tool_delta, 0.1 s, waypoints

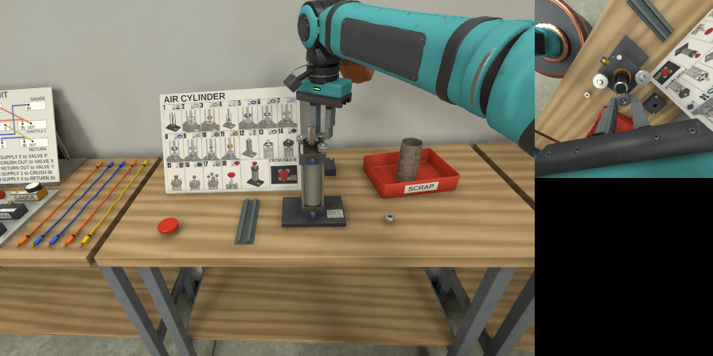R 100 313 645, 0 100 0, -75 0 66, 22. Base. Camera 539, -5 56 83, 100 9 0

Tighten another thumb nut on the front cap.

R501498500500500599494 B500500500
